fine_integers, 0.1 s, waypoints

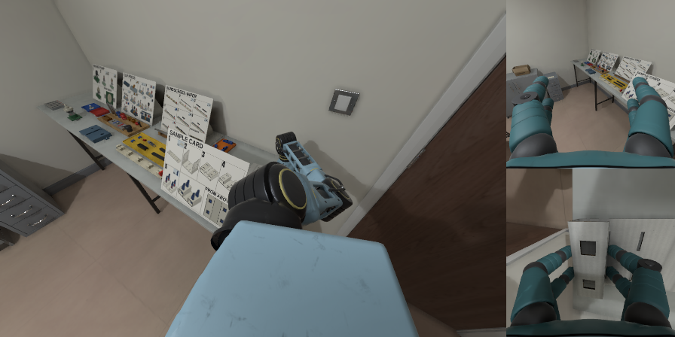R 3 -657 26, -14 4 -99, 95 -29 -14, 44, tips 18 -29 132, 19 30 131, -19 30 132, -19 -30 131. L 453 140 517, 62 -78 -7, -78 -62 -6, 112, tips 19 66 131, 19 -66 131, -19 -66 131, -19 66 131. Base. Head -80 44. Camera 65 -81 641, 13 -71 -70, -98 -18 0
263,-65718,2588,-24293,-18025,1354,4373,1783,-2947,13167,1857,3046,13105,-1857,3047,13175,-1857,-2989,13135,45336,14009,51690,17479,-9068,16731,11170,1856,6607,13106,1857,-6612,13103,-1857,-6612,13103,-1857,6608,13104,0,0,0,-13941,7687

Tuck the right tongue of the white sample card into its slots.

441,-65721,2421,-24355,-18071,1304,4147,1817,-2831,13121,1857,2957,13068,-1857,2898,13100,-1857,-2933,13061,45319,13971,51696,17513,-8961,16808,11170,1856,6612,13103,1857,-6616,13100,-1857,-6616,13100,-1857,6616,13100,-41,21,-3,-13814,7675
